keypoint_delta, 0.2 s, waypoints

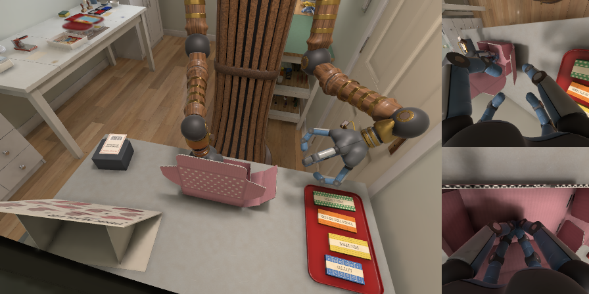R -13 728 449, 19 98 -8, 53 -17 -83, 0, tips 0 -8 179, 8 2 179, -2 9 180, -10 0 179. L 313 567 434, -67 74 8, 66 55 51, 63, tips 0 35 190, 48 0 160, 0 -48 160, -48 0 160. Base. Camera 751, 3 75 66, 100 -3 0

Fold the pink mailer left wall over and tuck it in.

R500515501502499500502499500t500532476i457498464m502456463r541500466 L500501499581566563419432437t500575489i556500520m500444520r444500520 B500500500
